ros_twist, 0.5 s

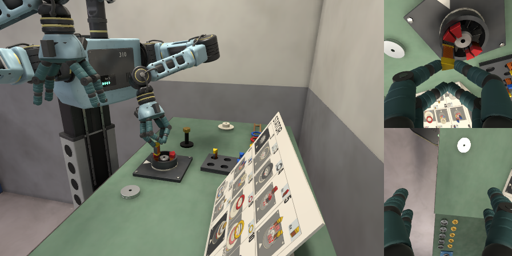R 341 -305 321, 0 0 -100, 88 47 0, 112, tips 19 -66 131, 19 66 131, -19 66 131, -19 -66 131. L 344 -26 117, 40 -7 -91, 17 99 0, 13, tips 19 15 130, 19 -15 131, -19 -6 127, -19 5 127. Base. Camera 867 -594 451, -53 77 -35, 82 57 0

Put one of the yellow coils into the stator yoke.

right_twist: {linear: {x: 0.000, y: 0.000, z: 0.000}, angular: {x: 0.00, y: 0.00, z: 0.00}}
right_gripper: {position: 0.112}
right_thumb: {thumb_x: 0.000, thumb_y: 0.000, thumb_z: 0.000}
right_index: {index_x: 0.000, index_y: 0.000, index_z: 0.000}
right_middle: {middle_x: 0.000, middle_y: 0.000, middle_z: 0.000}
right_ring: {ring_x: 0.000, ring_y: 0.000, ring_z: 0.000}
left_twist: {linear: {x: 0.002, y: -0.002, z: -0.061}, angular: {x: 0.00, y: 0.00, z: -0.05}}
left_gripper: {position: 0.000}
left_thumb: {thumb_x: 0.000, thumb_y: 0.000, thumb_z: 0.000}
left_index: {index_x: 0.002, index_y: 0.000, index_z: 0.000}
left_middle: {middle_x: 0.000, middle_y: 0.000, middle_z: 0.000}
left_ring: {ring_x: 0.000, ring_y: 0.000, ring_z: 0.000}
cmd_vel: {linear: {x: 0.000, y: 0.000}, angular: {z: 0.000}}
